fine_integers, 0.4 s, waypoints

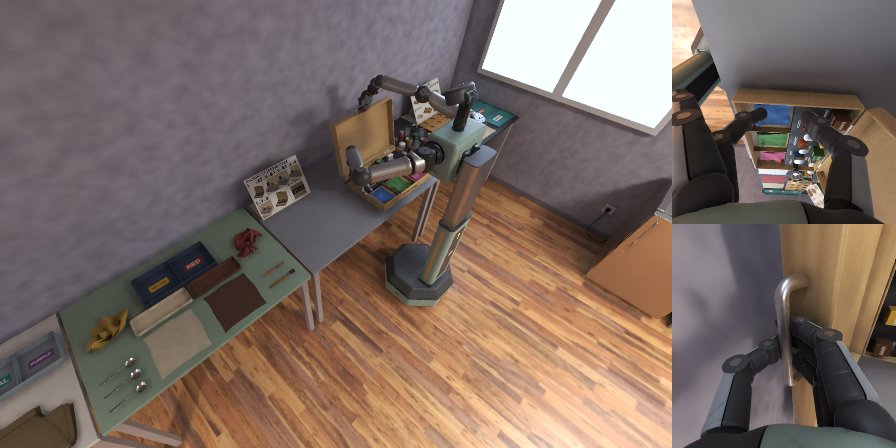R 841 -81 474, 50 0 -87, -87 0 -50, 0, tips 0 -4 143, 23 0 145, 0 7 148, -23 0 145. L 448 325 234, 0 -24 -97, 100 -1 0, 39, tips 0 29 145, 23 -99 132, 0 -27 147, -23 -103 129. Base. Camera -583 1442 1618, 49 -43 -76, -67 -74 -1
84068,-8122,47403,-19266,19321,-5187,0,0,-382,14305,2303,25,14536,0,745,14806,-2303,26,14464,44811,32544,23399,20984,20832,-2578,3888,0,2909,14495,2303,-9917,13220,0,-2749,14667,-2303,-10273,12905,0,0,0

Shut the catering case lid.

81452,-8077,48142,-19306,19242,-5111,0,0,1112,13407,2303,-694,14152,0,-888,14087,-2303,-490,14142,44708,32623,23363,20979,20827,-2572,3799,0,2876,14487,2303,-10303,12833,0,-2760,14661,-2303,-10289,12938,-54,-67,-3
